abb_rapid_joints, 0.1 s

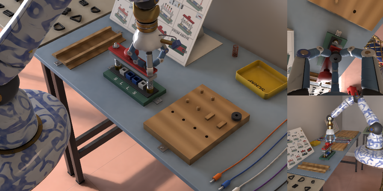R joints 38 35 40 108 -29 48 -154, 501 -49 114, 1 1 -100, -99 15 0, 26, tips 0 -20 133, 19 11 132, -18 11 133. Torso joints 534. Base. Camera -204 -871 988, 47 57 -67, 74 -67 -5
MoveAbsJ [38.0,34.5,40.4,107.8,-29.1,48.1,-154.0], vmax, fine, tool0;
g_MoveTo 25.8;
Set_thumb [0.0,-19.7,132.5];
Set_index [18.7,11.1,132.5];
Set_middle [-18.5,10.7,132.7];
Set_torso [534.3];
Set_base [0.0,0.0,0.0];

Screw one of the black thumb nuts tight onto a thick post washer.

MoveAbsJ [35.9,33.7,37.7,107.8,-27.1,47.4,-144.7], vmax, fine, tool0;
g_MoveTo 10.1;
Set_thumb [0.0,-13.7,128.5];
Set_index [8.7,5.1,126.5];
Set_middle [-8.4,4.7,125.7];
Set_base [0.1,0.1,0.0];
